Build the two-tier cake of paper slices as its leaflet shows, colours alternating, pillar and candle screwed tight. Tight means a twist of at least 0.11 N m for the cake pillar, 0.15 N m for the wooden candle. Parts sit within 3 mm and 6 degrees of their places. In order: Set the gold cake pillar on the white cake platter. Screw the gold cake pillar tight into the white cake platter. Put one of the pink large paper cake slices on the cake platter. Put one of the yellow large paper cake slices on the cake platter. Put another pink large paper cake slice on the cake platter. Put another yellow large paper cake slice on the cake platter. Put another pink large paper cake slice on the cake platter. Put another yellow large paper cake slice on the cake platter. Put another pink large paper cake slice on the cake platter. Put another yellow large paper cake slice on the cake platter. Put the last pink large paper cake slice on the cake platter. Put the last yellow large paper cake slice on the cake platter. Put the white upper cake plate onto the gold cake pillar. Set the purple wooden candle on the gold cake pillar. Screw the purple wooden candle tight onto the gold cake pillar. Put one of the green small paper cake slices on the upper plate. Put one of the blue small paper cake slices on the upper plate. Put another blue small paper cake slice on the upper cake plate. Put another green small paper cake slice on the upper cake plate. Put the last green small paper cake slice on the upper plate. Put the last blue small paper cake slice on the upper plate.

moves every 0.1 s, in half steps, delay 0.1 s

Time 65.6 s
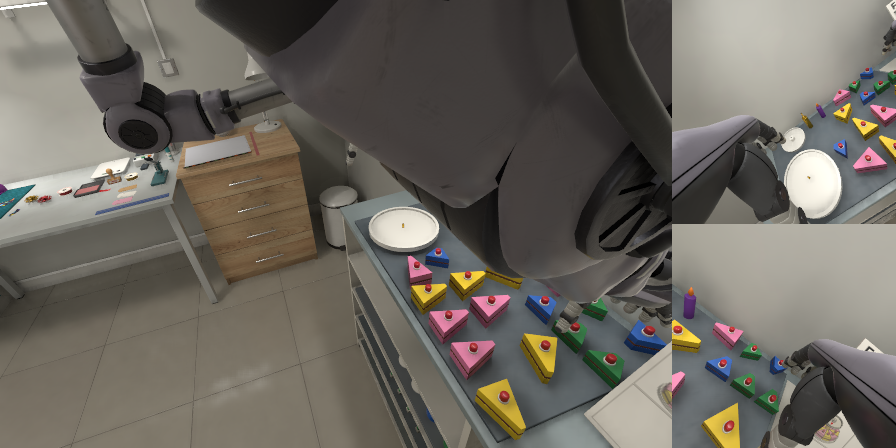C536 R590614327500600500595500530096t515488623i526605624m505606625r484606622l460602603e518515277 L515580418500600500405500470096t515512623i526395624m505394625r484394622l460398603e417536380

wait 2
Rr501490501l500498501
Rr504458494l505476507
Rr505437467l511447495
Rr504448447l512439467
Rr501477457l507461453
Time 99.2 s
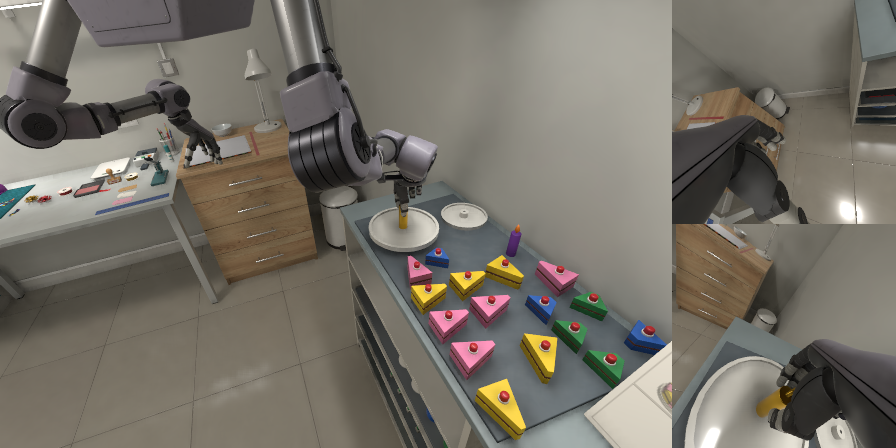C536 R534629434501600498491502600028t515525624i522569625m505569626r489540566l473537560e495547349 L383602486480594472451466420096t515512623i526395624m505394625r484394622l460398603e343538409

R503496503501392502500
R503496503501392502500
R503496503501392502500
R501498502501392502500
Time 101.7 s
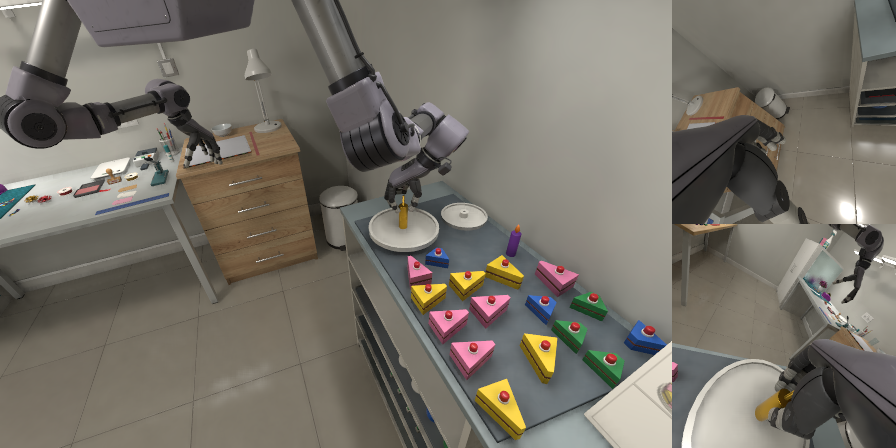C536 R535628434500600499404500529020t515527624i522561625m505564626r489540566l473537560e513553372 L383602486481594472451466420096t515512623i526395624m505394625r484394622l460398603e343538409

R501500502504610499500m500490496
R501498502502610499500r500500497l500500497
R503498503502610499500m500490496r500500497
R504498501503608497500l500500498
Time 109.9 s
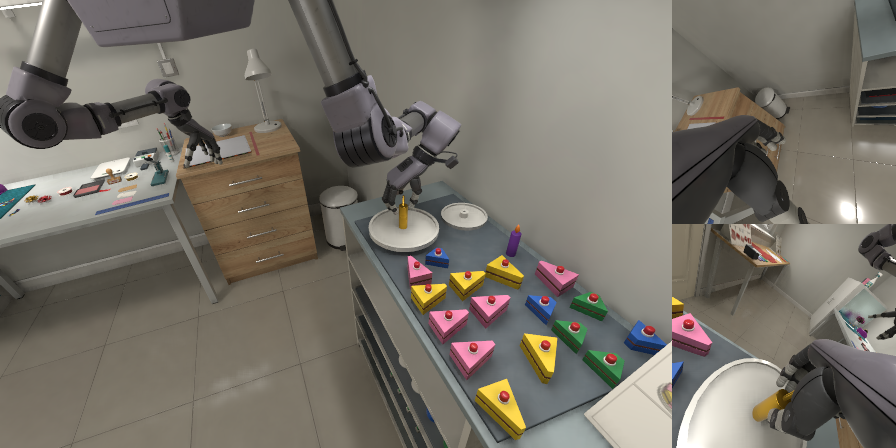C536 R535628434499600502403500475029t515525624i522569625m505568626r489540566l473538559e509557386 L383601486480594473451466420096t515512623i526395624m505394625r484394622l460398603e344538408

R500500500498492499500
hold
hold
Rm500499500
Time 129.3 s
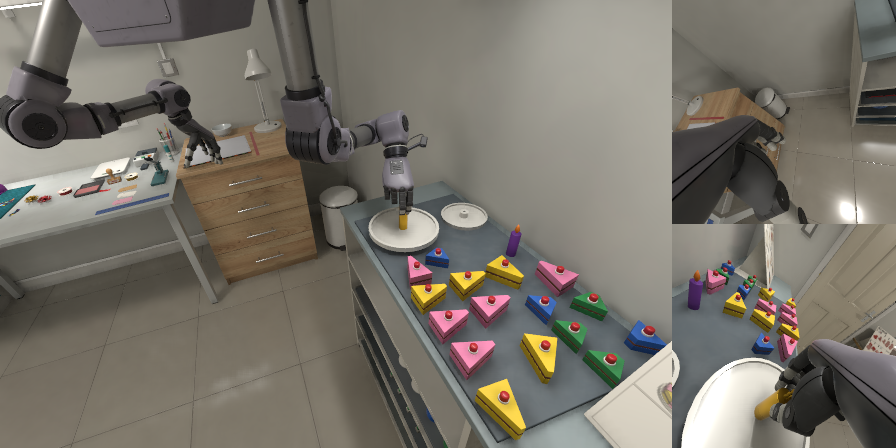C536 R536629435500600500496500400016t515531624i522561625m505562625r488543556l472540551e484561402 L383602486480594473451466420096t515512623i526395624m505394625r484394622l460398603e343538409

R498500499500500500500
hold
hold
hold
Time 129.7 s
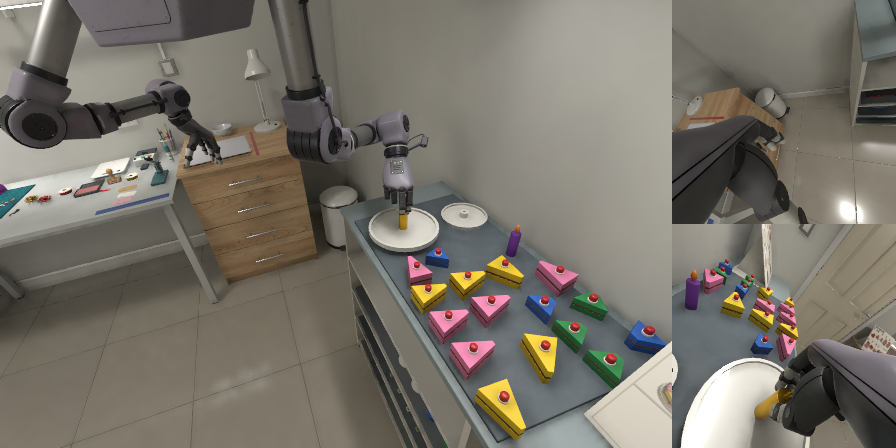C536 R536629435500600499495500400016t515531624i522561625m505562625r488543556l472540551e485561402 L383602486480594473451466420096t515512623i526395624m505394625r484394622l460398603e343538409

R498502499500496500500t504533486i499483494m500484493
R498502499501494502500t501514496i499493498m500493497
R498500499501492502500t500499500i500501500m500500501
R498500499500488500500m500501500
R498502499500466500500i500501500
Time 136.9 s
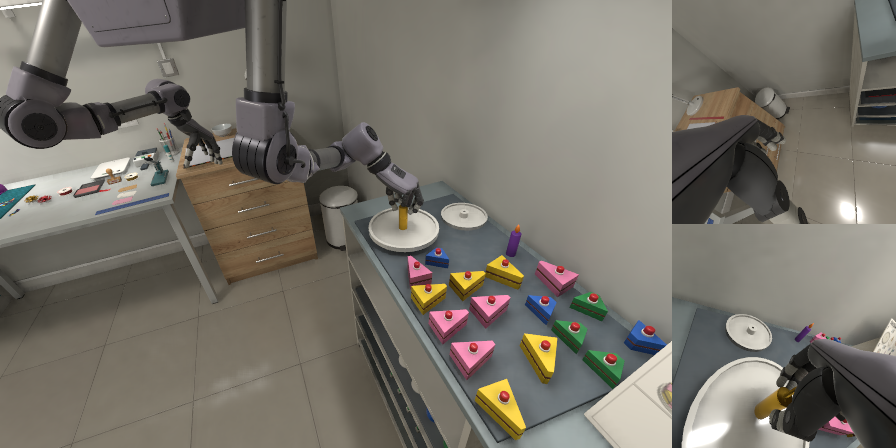C536 R535629435500600501593500464031t513524624i523570625m505569625r488542559l472540553e465557381 L383602486480594473451466420096t515512623i526395624m505394625r484394622l460398603e343538409

Rt501501500i500499500r500499505l500499505
Rr500499504l500500504
R500494500500496500500r500499503
R498484499500492500500
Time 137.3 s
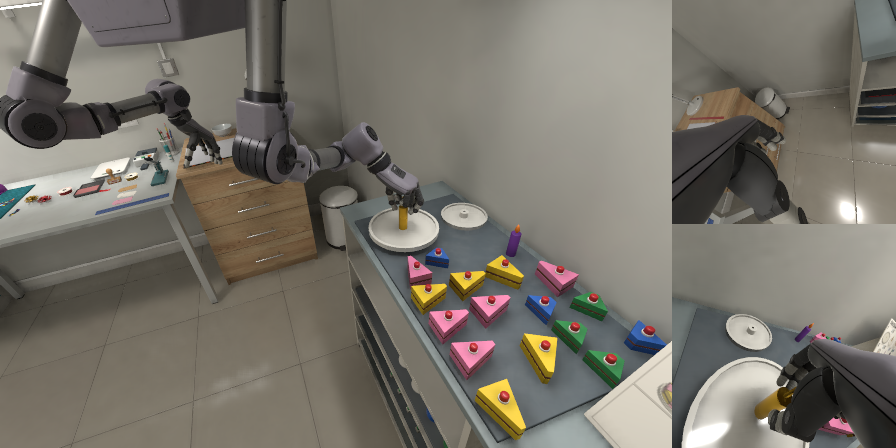C536 R535629435500600501593500464030t515524624i523570625m505569625r489540565l473538559e465557381 L383602486480594473451466420096t515512623i526395624m505394625r484394622l460398603e343538409

R499470498500486500500
R501458498500482500500
R501458498498480499500
R500466500498482499500
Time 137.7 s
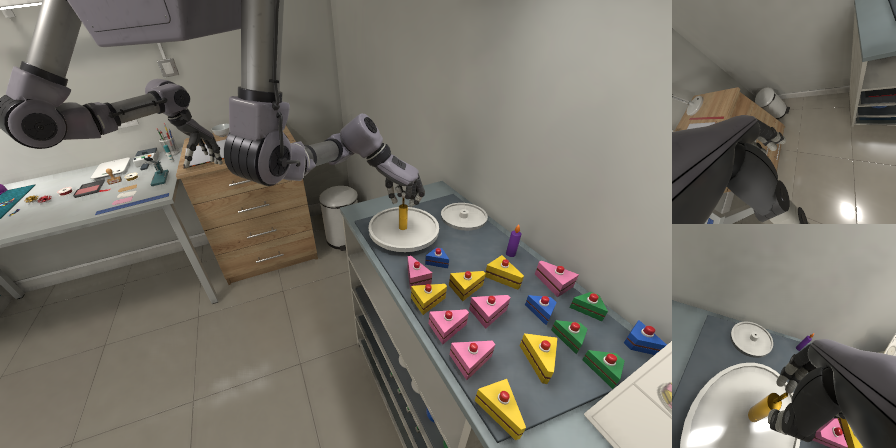C536 R535622435500600501597500475030t515524624i523570625m505569625r489540566l473538559e462556378 L383602486480594472451466420096t515512623i526395624m505394625r484394622l460398603e343538409

R500474500500486500500
R500480500500490500500
R500486500
R499494502500498500500
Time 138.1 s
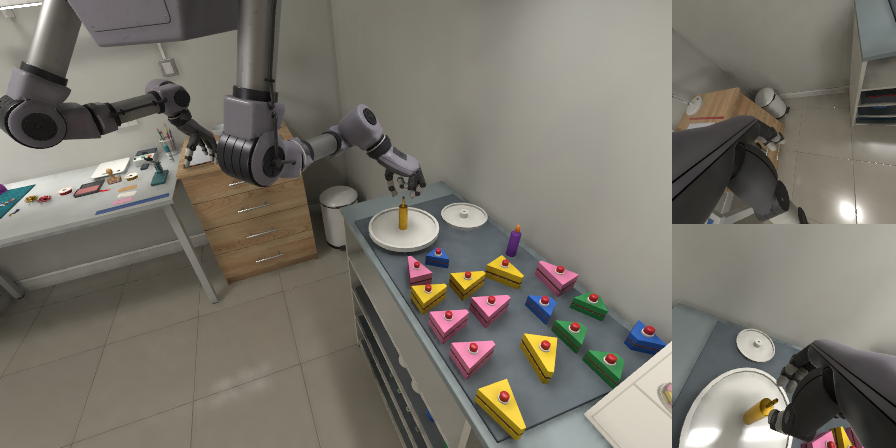C536 R535616435500600500599500484030t515524624i523570625m505569625r489540566l473538559e460555375 L383602486480594472451466420096t515512623i526395624m505394625r484394622l460398603e343538409

R500498500
R500498500
hold
hold
B499499500
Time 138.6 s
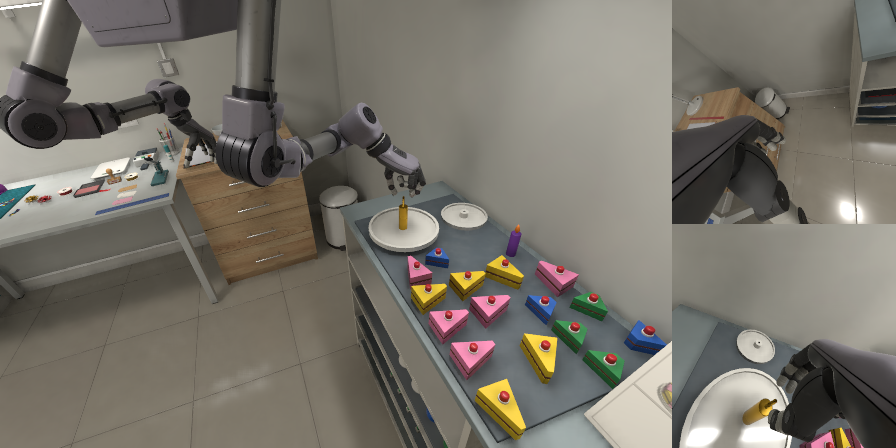C536 R535615435500600500599500485030t515524624i523570625m505569625r489540566l473538559e460555375 L383602486480594473451466420096t515512623i526395624m505394625r484394622l460398603e343538409

B494496500
B484490500
B473482500
B463476501
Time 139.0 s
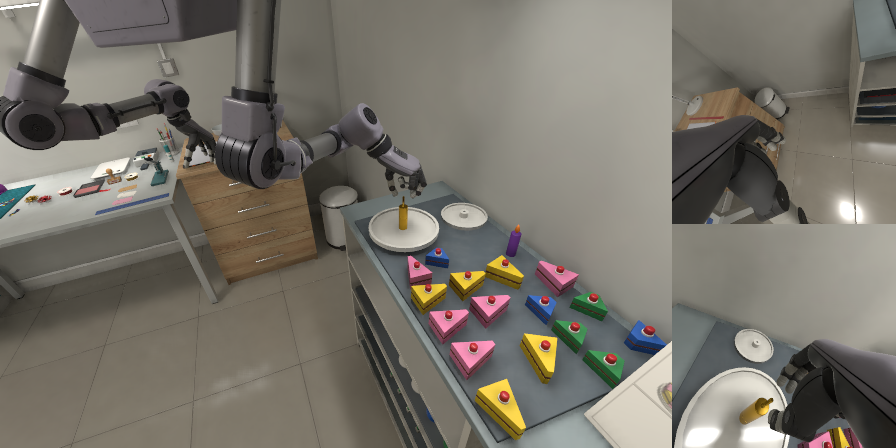C536 R535615432500600500599500485030t515524624i523570625m505569625r489540566l473538559e460555371 L383601483480594473451466420096t515512623i526395624m505394625r484394622l460398603e344538405

B456471501
B450468501
B447466500
B448466500
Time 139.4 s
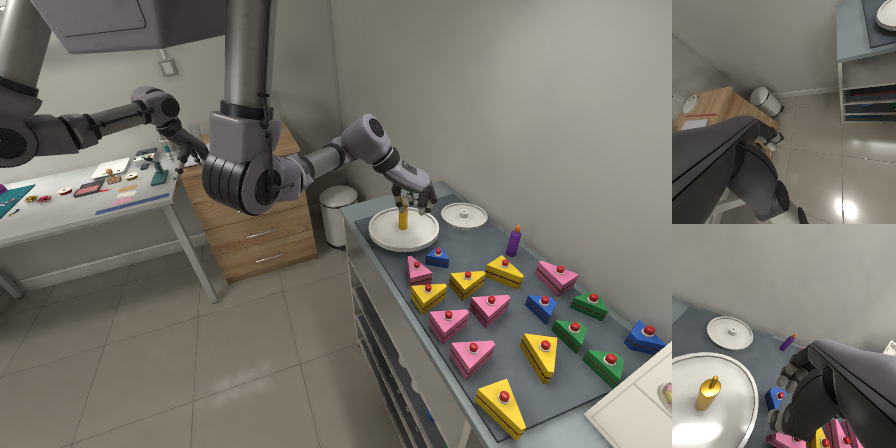C536 R537615410500600500599500485030t515524624i523570625m505569625r489540566l473538559e462555350 L385601460480594472451466419096t515512623i526395624m505394625r484394622l460398603e345538383

B451468501
B455471501
B461475500
B470480500
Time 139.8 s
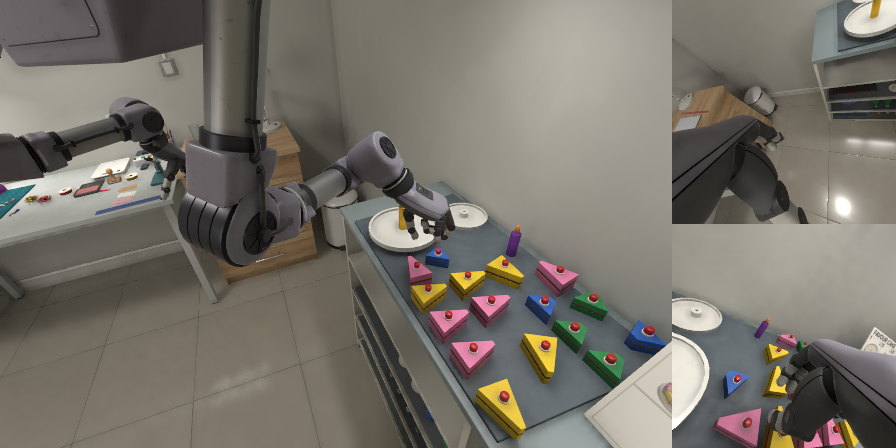C536 R539615383500600500599500485030t515524624i523570625m505569625r489540566l473538559e465555324 L387602434481594472451466419096t515512623i526395624m505394625r484394622l460398603e348538357

B481487500
B491494500
hold
hold
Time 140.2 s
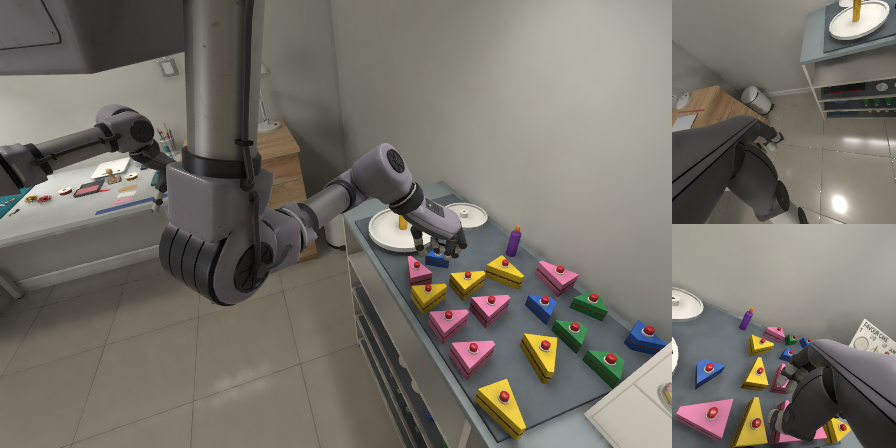C536 R540616372500600500599500485030t515524624i523570625m505569625r489540566l473538559e466555312 L388602422481594472451466419096t515512623i526395624m505394625r484394622l460398603e349538345

hold
hold
hold
R505506483500502500500
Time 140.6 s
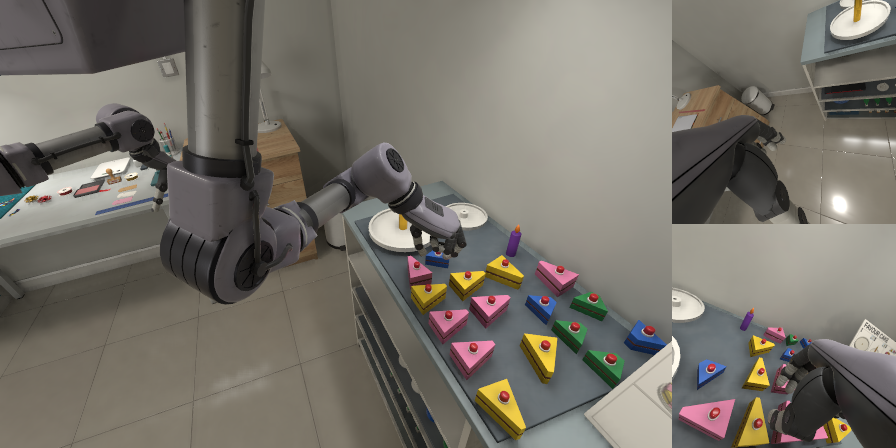C536 R540616373500600500599500485030t515524624i523570625m505569625r489540566l473538559e466555313 L388602423481594472451466419096t515512623i526395624m505394625r484394622l460398603e349538346

R508512463500506500500t500503500i500497500m500496500
R513520437500510500500t500504500i500496500
R519526418500514500500m500495500
R521530408500516500500t500503500i500496500m500496500
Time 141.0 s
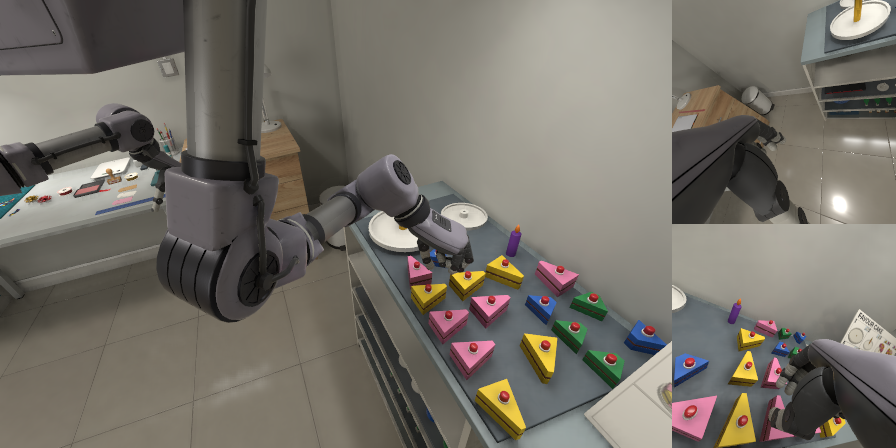C536 R543619362500600500598500480024t515527624i522567625m505566625r489540566l473538559e469554306 L388601423481594472451466419096t515512623i526395624m505394625r484394622l460398603e349538346

R523530409500516500500t500503500i500496500
R521530410500516500500t500499500i500501500m500499500
R519528416500516500500t501507499i500498500m500496499r500500499l500500499
R514522433500512500500t500500501i500499500m500499500r500500501l500499500
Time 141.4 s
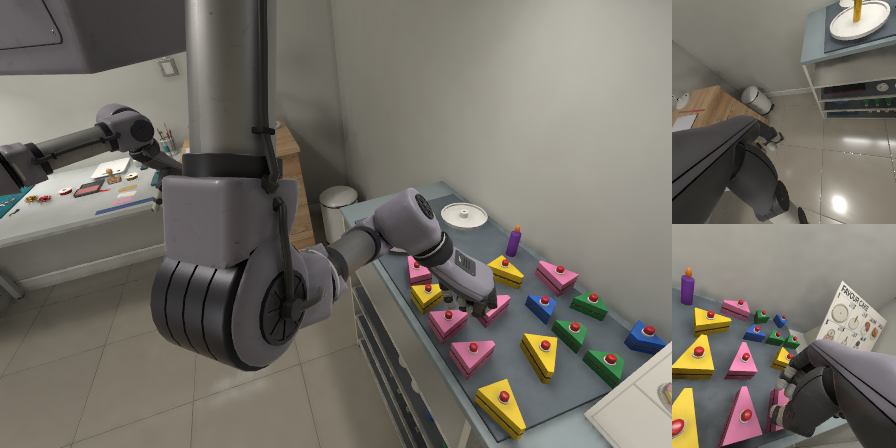C536 R547626342500600501595500468019t515529624i522564625m505563625r489540566l473538559e477549290 L388602423481594472451466419096t515512623i526395624m505394625r484394622l460398603e349538346

R510518449498508499500t500501500i500499500
R507518469498506499500t501508498i500496499m500497499r500500499l500500499
R504518487500504500500t500501500i500499500m500501500r500501500l500501500
R501512496500502500500r500501500
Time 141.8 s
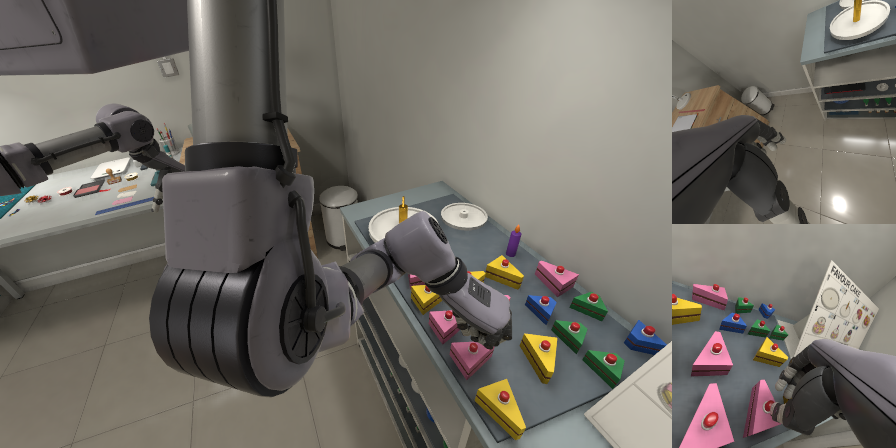C536 R550630333500600500592500462011t516535623i522561625m505560624r489540565l473537559e482545283 L388602423481594472451466419096t515512623i526395624m505394625r484394622l460398603e349538346

R501506498t499496501i500502501m500503501r500500501l500500501
hold
Rt500499500
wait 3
R499514502
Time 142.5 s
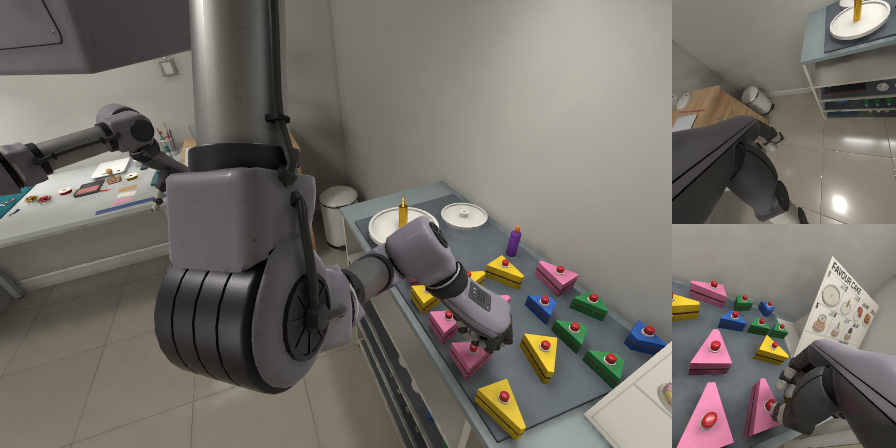C536 R550631332500600500592500462016t515532624i522563626m505562625r489540566l473538560e482545284 L388602423481594472451466419096t515512623i526395624m505394625r484394622l460398603e349538346

R498528501
R498530501
R500524500
R502514499
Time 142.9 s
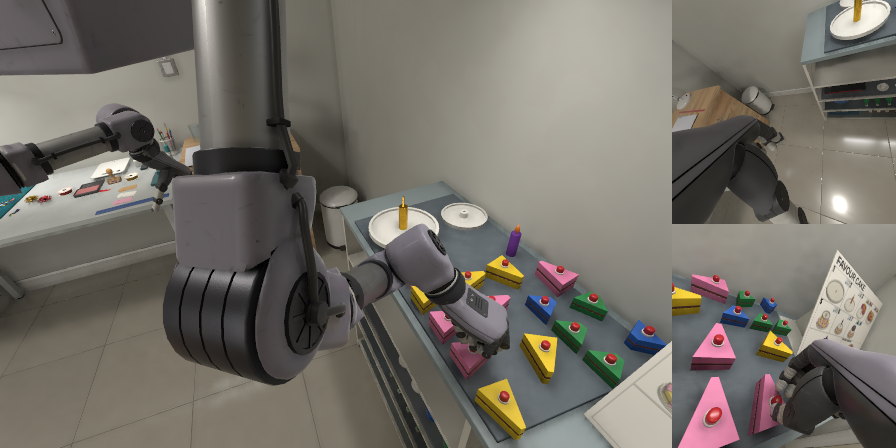C536 R549636333500600500592500461016t515532624i522563626m505562625r489540566l473538560e482547286 L388602423480594472451466419096t515512623i526395624m505394625r484394622l460398603e349538346

R501508498
hold
hold
hold
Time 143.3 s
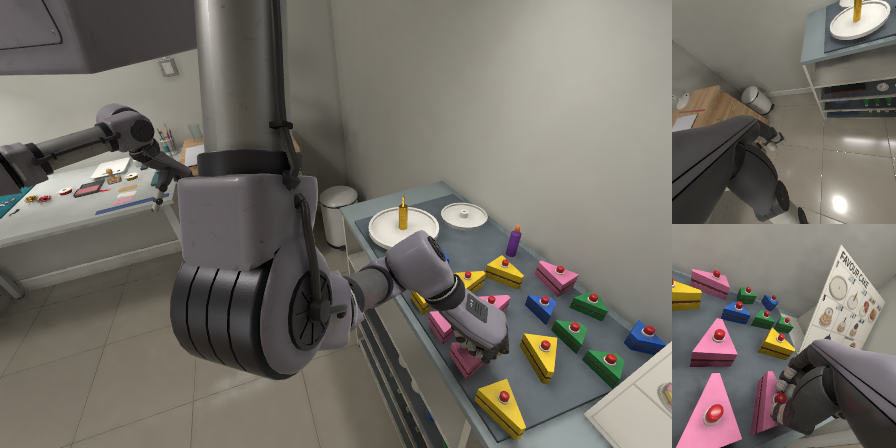C536 R549638333500600500592500462016t515532624i522563626m505562625r489540566l473538560e482548287 L388602423481594472451466419096t515512623i526395624m505394625r484394622l460398603e349538346

Rt500503500i500496500m500497500
Rt500504500i499494500m500495500
Rt500504500m500495500
Rt500504500i499494500m500495500
Rt500499500i500499499m500495500
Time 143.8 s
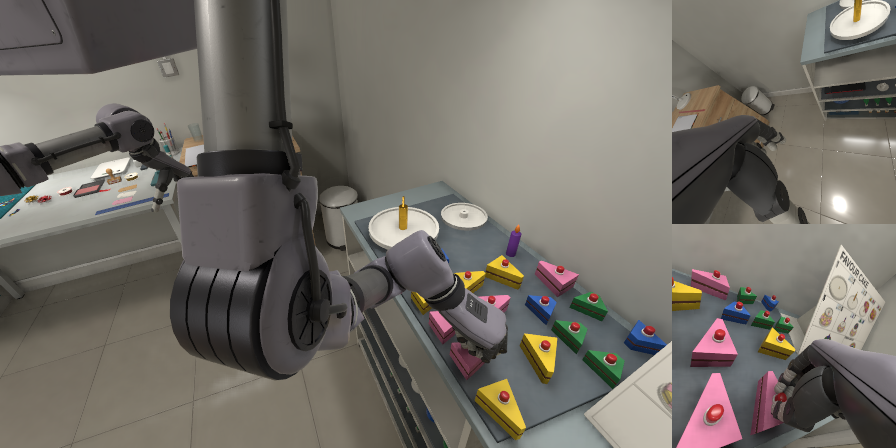C536 R549638333500600500592500462009t515534624i521558626m505558625r489540566l473538560e482548287 L388602423481594472451466419096t515512623i526395624m505394625r484394622l460398603e349538346

Rt500501500i500497499m500499500
Rt501506498i500496498m500498498r500500499l500500499
Rt501512497i500495499m500497498r500500497l500500497
Rt501510497m500497498
Rm500496498r500500497
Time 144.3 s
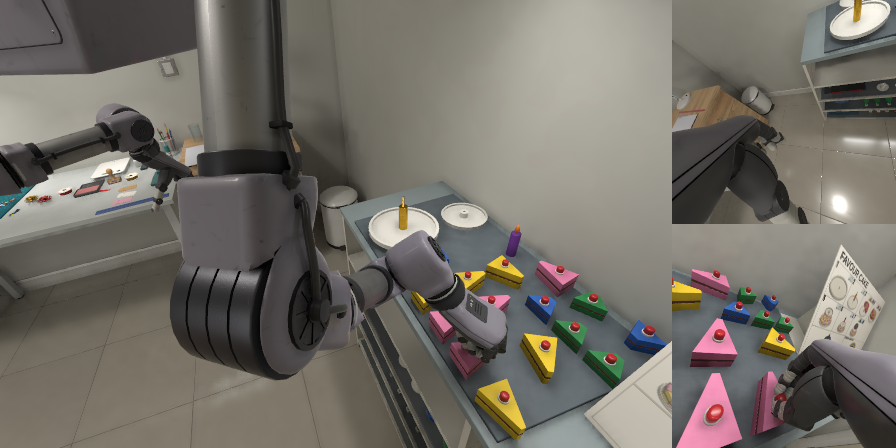C536 R550638332500600500592500462006t515535624i521556626m505557625r489540564l473538558e482548287 L388602423480594472451466419096t515512623i526395624m505394625r484394622l460398603e349538346

Rr500500497l500500498
Rl500500498
Ri500495498r500500497l500500498
R500492500t501509497m500495498r500500497l500500498
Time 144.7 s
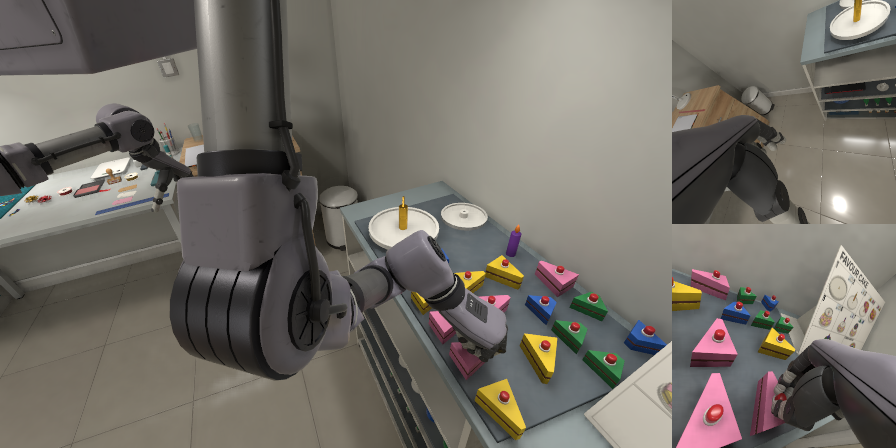C536 R549638332500600500592500462006t515535624i521556626m505557625r489540561l473538555e482548287 L388602423480594472451466419096t515512623i526395624m505394625r484394622l460398603e349538346

R500474500l500501498
R500452506500490500500t501509497r500501497l500501498
R498432520498474499500i500494498l500501498
R494432544499460498500t501510497
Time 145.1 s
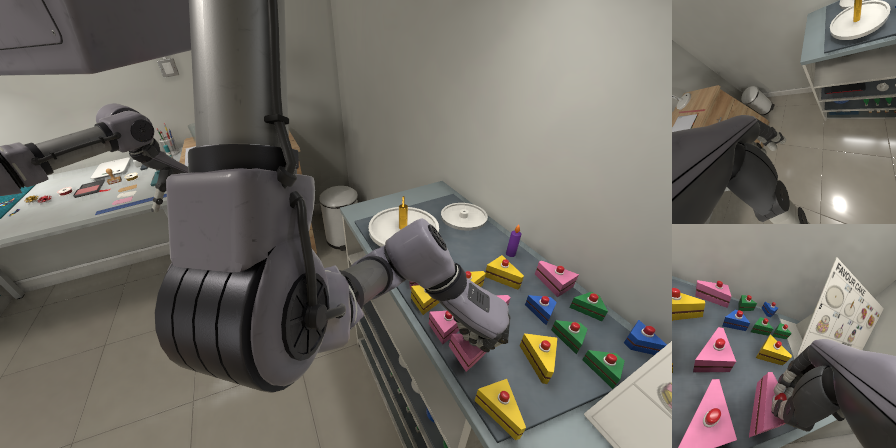C536 R549630334500600500594500467006t515536624i521556626m505557626r488541557l473539553e482546284 L388602423481594472451466419096t515512623i526395624m505394625r484394622l460398603e349538346

R491450570499454498500m500494497r500501499l500501499
R489468592501452498500t501511497l500501499
R490484603500450500500r500502499
R490494603500450500500l500501499
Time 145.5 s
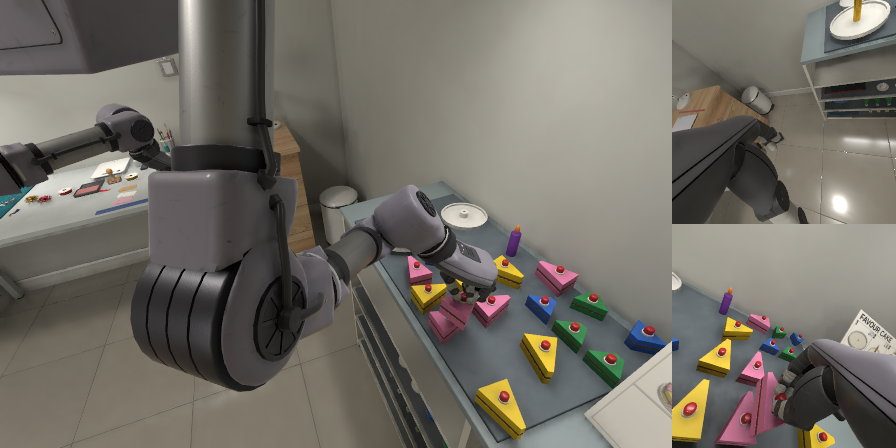C536 R547620350502600499600498501006t515536624i521556626m505557625r488542556l472540551e478545285 L388602423480594472451466419096t515512623i526395624m505394625r484394622l460398603e349538346

R489498605501450498500
R488500603501450498500
R488500604502450499500
R489500605502450499500
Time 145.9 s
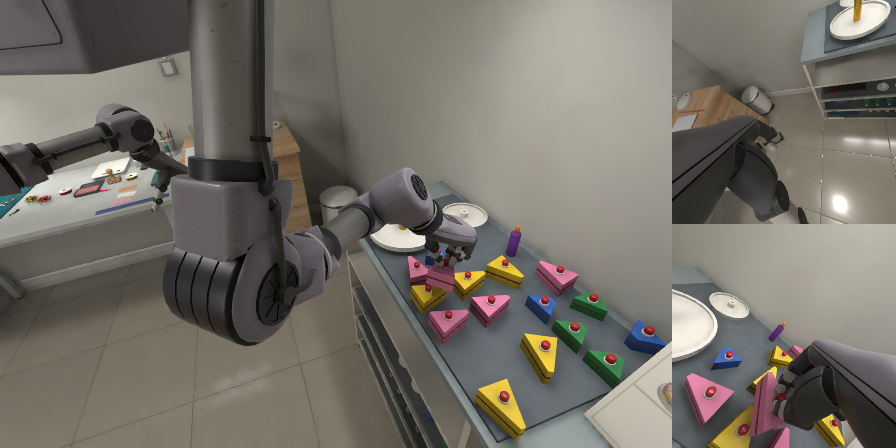C536 R545620373503600499592497539006t515536624i521556626m505557626r488543556l472540551e474552298 L388602423480594473451466419096t515512623i526395624m505394625r484394622l460398603e349538345

R491500601502450499500
R491498599502450501500
R489498601502450501500
R490498597502452499500
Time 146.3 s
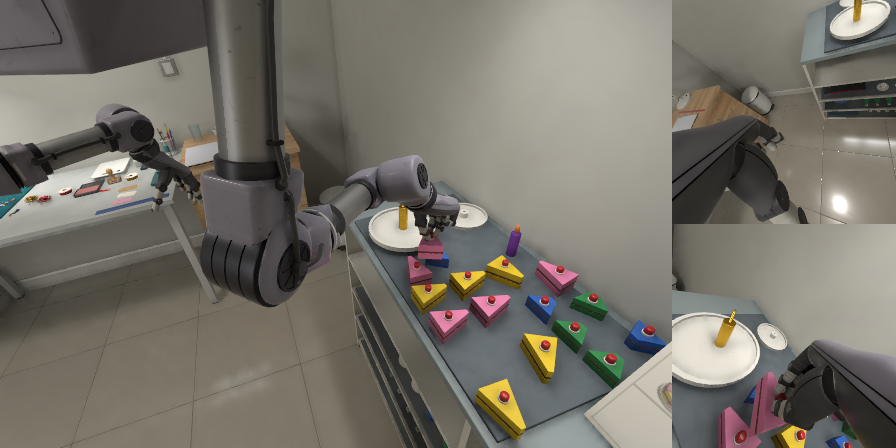C536 R543620396504600502571496570005t515536624i521556626m505557626r488543556l472540550e475557312 L388602423480594473451466419096t515512623i526395624m505394625r484394622l460398603e349538345

R489500590502456499500
R490502574500464500500
R493502556500472500500
R496504536502482501500
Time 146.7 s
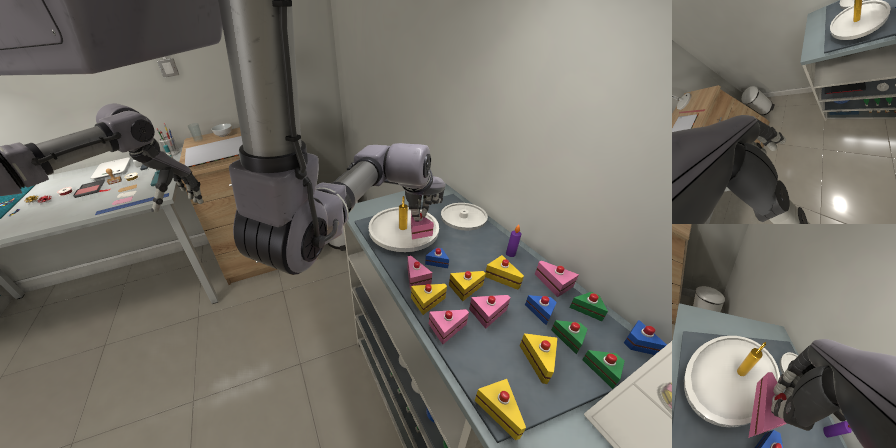C536 R540620414505600503546495589005t515536624i521556626m505557626r488543556l472540550e479560326 L388602423480594473451466419096t515512623i526395624m505394625r484394622l460398603e349538345

R500508516502490501500
R500510506500494500500
R500508500
R500504500500498500500
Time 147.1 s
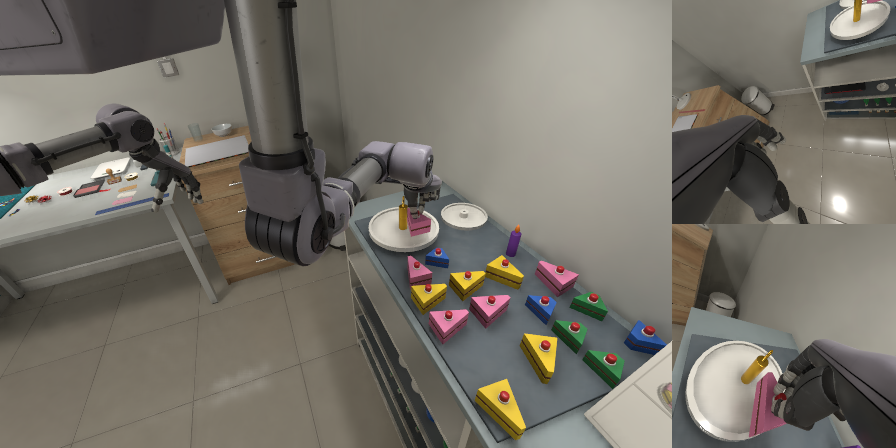C536 R540621418504600504539494592005t515536624i521556626m505557626r488543556l472540550e481561330 L388602423480594472451466419096t515512623i526395624m505394625r484394622l460398603e349538346

hold
R500500500
hold
hold
R498512501502498499500
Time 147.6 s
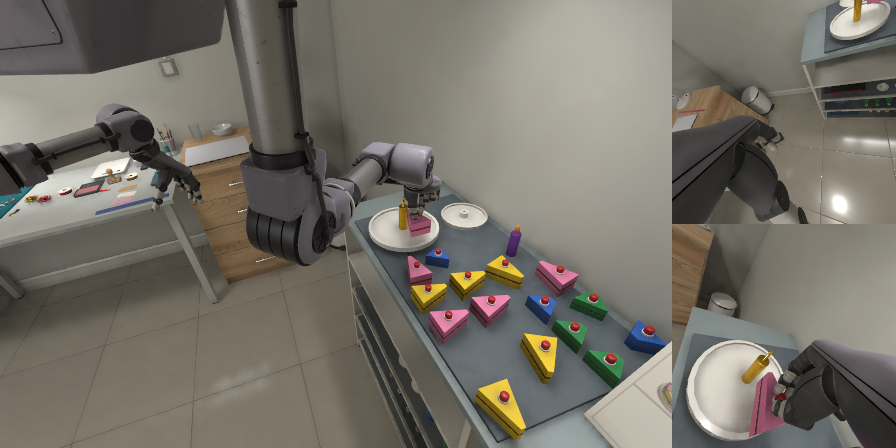C536 R540622418504600504539495592005t515536624i521556626m505557626r488543556l472540550e482561330 L388602423480594472451466419096t515512623i526395624m505394625r484394622l460398603e349538346

R496524505505496497500
R493530509503496497500
R495530511
R497526512
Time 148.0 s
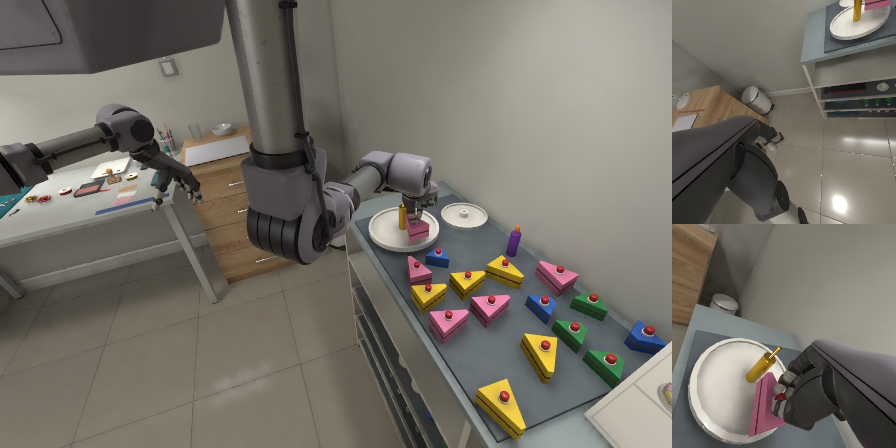C536 R539627419506600506536492593005t515536624i521556626m505557626r488543556l472540550e482561331 L388602423480594472451466419096t515512623i526395624m505394625r484394622l460398603e349538346

R498518508
R499514504
R499512502
R500512500
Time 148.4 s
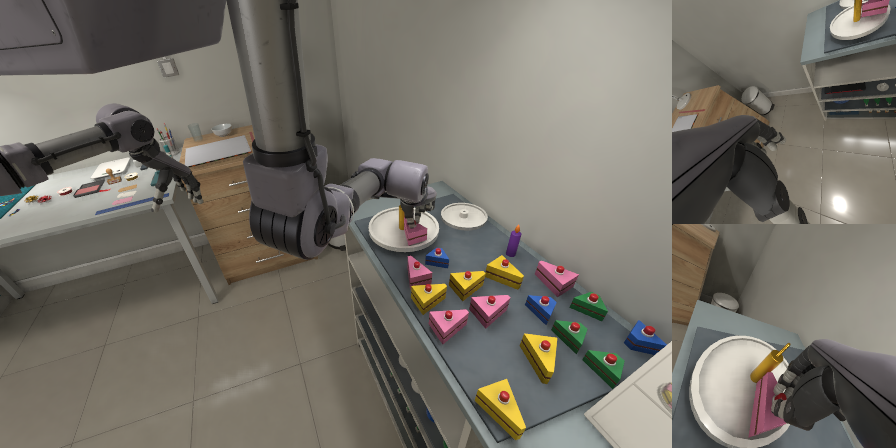C536 R539631420506600506536492593005t515536624i521556626m505557626r488543556l472540550e482561333 L388602423480594472451466419096t515512623i526395624m505394625r484394622l460398603e349538346

R501510498
hold
R501502498
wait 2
Rt500505498i500497499m500497498
Rt500499500i500499500m500499500
Ri500501500m500501500
Rt500499500
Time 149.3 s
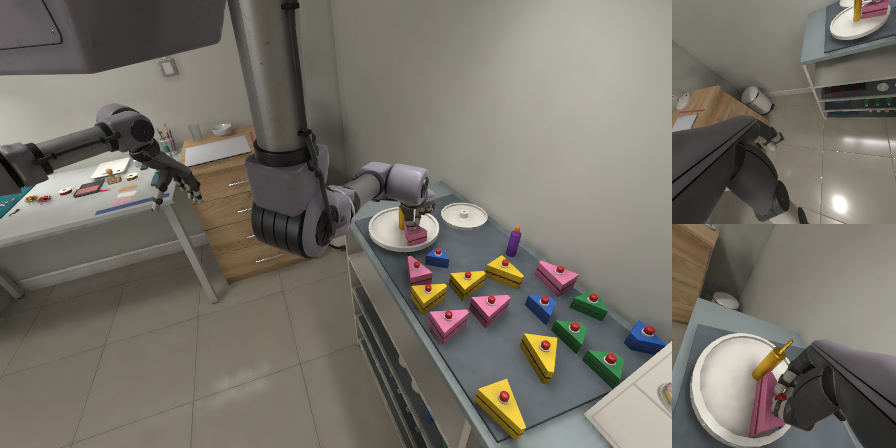C536 R539633420506600506536492593007t515535624i521557626m505557626r488543556l472540550e483561333 L388602423481594472451466419096t515512623i526395624m505394625r484394622l460398603e349538346

Rt500499500i500501500m500502500
Rt500498500i500501500
Rt500495500i500504500m500505500
Rt500494500i500504499m500503500
hold
Rt500495501i500501500
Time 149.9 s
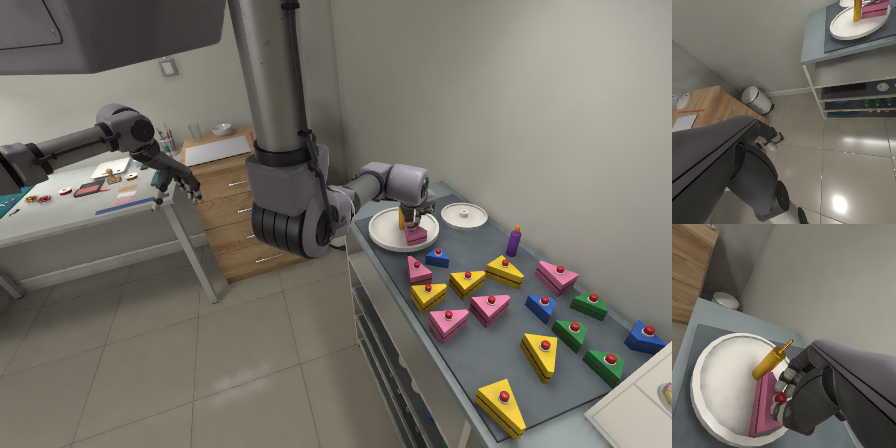C536 R539633420506600506536492593015t515532624i522561625m505562626r488543556l472540550e483561333 L388602423481594472451466419096t515512623i526395624m505394625r484394622l460398603e349538346

R501494498
R501478498
R506470493500506500500t500501500i500501500m500501500r500499503l500499502
R511474482500520500500t500503500r500499505l501498505
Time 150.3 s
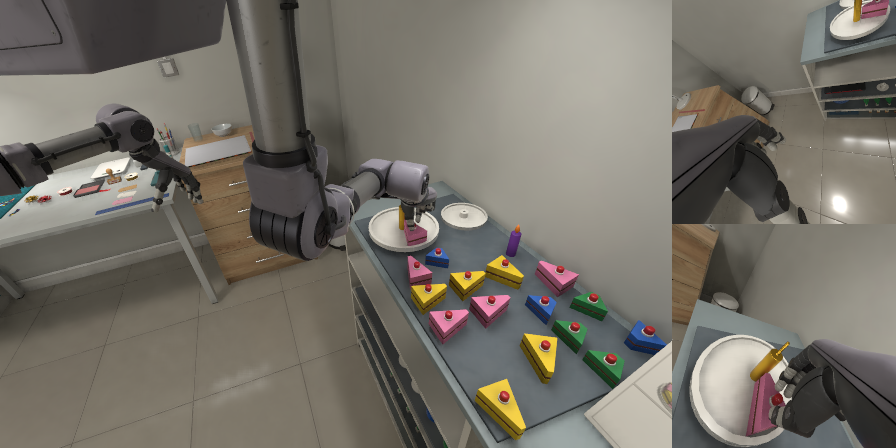C536 R539630420506600506537492593019t515528625i522562625m505562626r488543556l472540551e482561333 L388602423481594472451466419096t515512623i526395624m505394625r484394622l460398603e349538346

R517484467499534502500r500499505l501498506
R524494453497548503500i500499500r500499505l500498506
R530502446498556501500i500499500m500499500r500499505l500499504
R530504444499560502500r500498504
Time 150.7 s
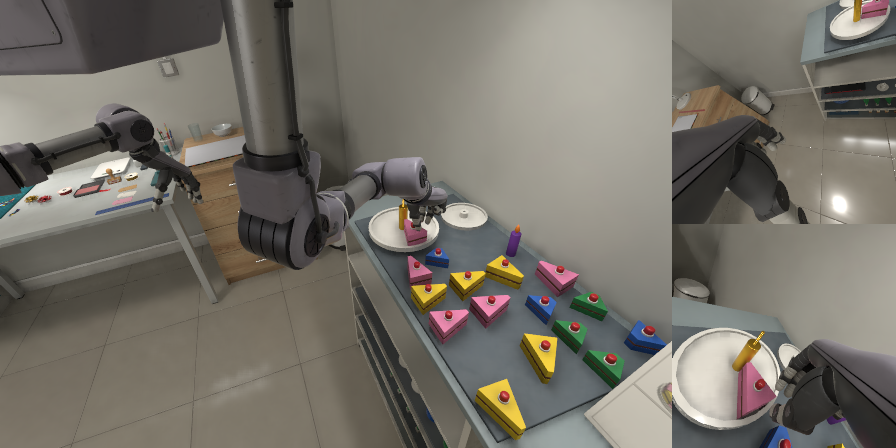C536 R544627411506600503563494578017t515531624i522563625m505563626r488542562l473538557e480560329 L388602423481594472451466419096t515512623i526395624m505394625r484394622l460398603e349538346

R530504444499560502500r500499503l500500501
R530504444498560501500l500500501
R530504444498560501500
R530504444499560504500
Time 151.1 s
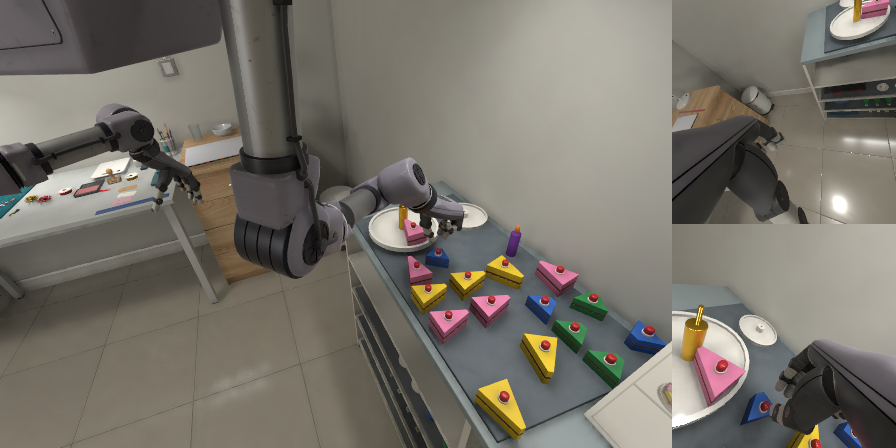C536 R550628399504600500591496542016t515531624i522562625m505562626r489540566l473537559e480560324 L388602423481594472451466419096t515512623i526395624m505394625r484394622l460398603e349538346

R531504442499560504500
R529502440499560502500
R528500443499558502500
R527500449499554502500
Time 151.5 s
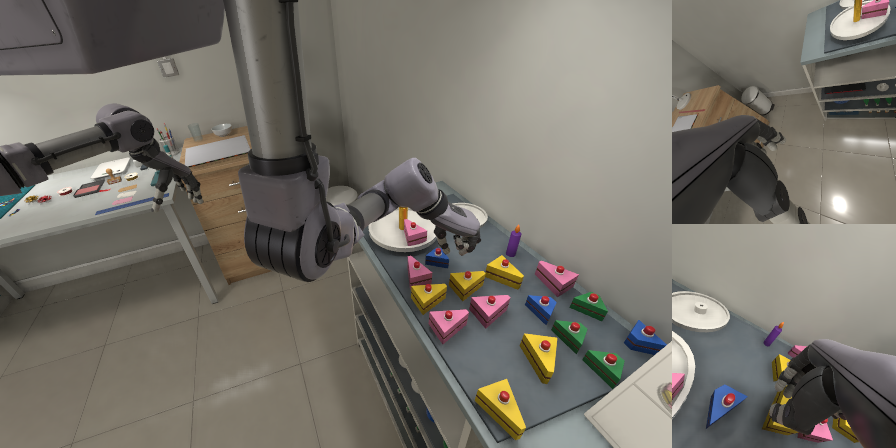C536 R557628386502600500600498498016t515531625i522562625m505562626r489541566l473537560e483560323 L388602423481594472451466419096t515512623i526395624m505394625r484394622l460398603e349538346

R522502458499546502500
R518506466499536502500
R513510477499526502500
R507510491500516500500
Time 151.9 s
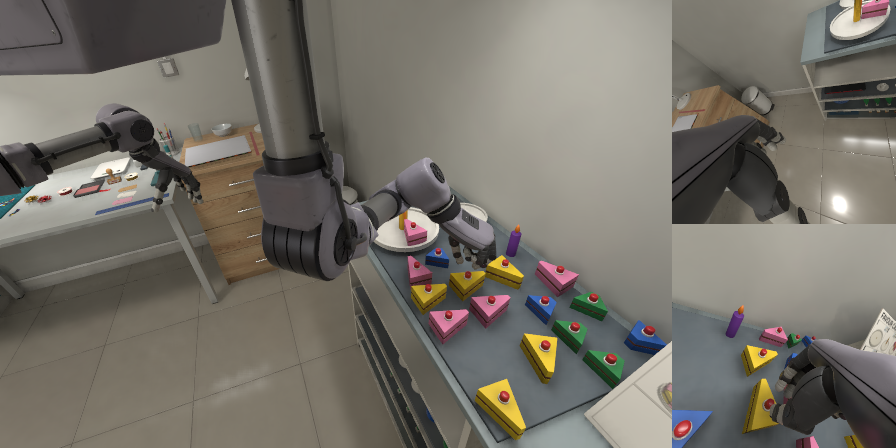C536 R561629377500600500594500467016t515531625i522562625m505562626r489541566l473537560e488560322 L388602423481594472451466419096t515512623i526395624m505394625r484394622l460398603e349538346

R502508499500510500500
R500506500
R500504500
hold
